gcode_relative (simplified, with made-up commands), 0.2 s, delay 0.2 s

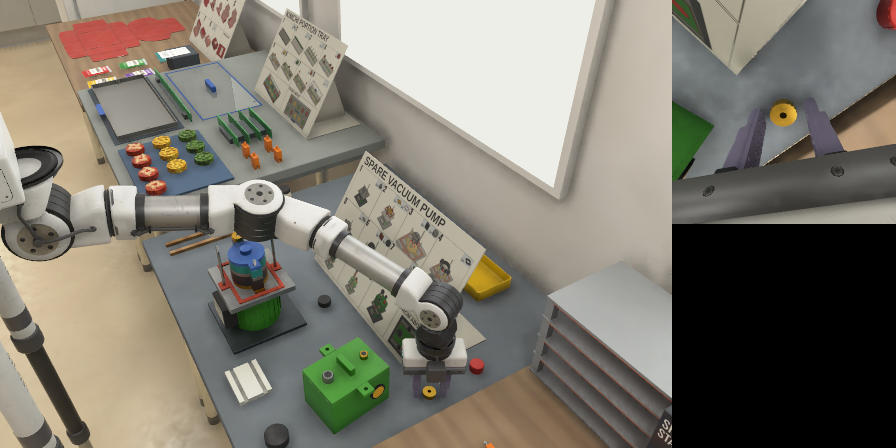R 782 -383 19, 0 0 -100, 87 -49 0, 40. Base. Camera 312 -935 953, 36 71 -60, 88 -48 -3

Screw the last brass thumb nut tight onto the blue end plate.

G91 G1 X0.4 Y-0.2 Z-0.5
